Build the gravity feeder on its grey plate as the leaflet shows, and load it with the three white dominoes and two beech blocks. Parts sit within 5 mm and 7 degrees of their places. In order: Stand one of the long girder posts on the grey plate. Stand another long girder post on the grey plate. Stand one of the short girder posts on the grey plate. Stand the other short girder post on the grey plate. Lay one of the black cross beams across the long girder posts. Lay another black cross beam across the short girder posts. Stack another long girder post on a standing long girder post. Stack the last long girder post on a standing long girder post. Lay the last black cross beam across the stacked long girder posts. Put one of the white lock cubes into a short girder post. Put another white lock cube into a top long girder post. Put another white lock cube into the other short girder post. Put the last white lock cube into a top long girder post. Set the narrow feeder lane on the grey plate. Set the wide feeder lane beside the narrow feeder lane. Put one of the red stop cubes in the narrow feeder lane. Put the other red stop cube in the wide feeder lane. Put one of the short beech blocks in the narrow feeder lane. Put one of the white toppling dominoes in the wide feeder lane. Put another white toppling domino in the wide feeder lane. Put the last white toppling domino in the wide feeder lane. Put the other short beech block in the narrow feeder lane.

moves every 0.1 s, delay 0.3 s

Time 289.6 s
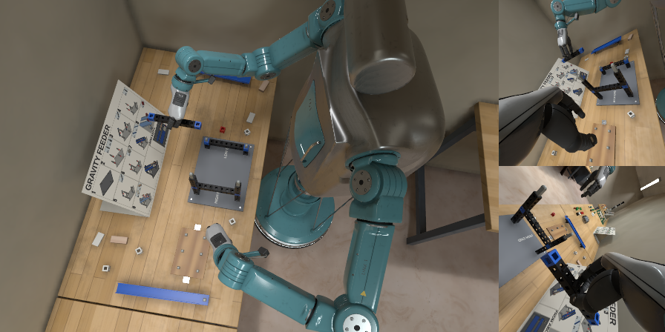C569 R446756390468594505483499401016t515532624i521562626m505563625e522738436 L487756290500600500556500417022t515479624i516427625m506457574e563703240

R498500486500497500500 B500502484
R498500488500497500500 B500502484
R498499489500497500500 B500502485
R498499489500497500500 B500502487
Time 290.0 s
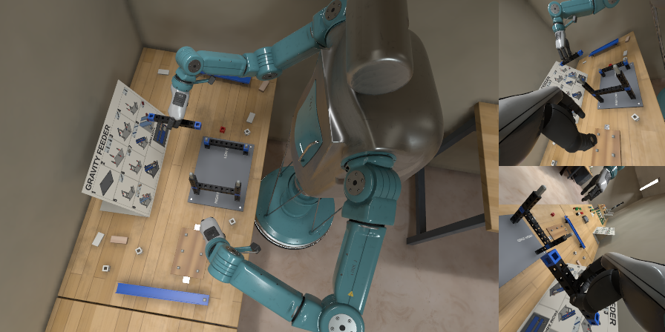C569 R446756390467594504483499401016t515532624i521562626m505563625e524737435 L483756294500600500551500414022t515479624i516427625m506457574e556703240

R499500490500497500500 B500502488
R499500491 B500502489
R499500492500498500500 B500501491
R499500493500498500500 B499501492
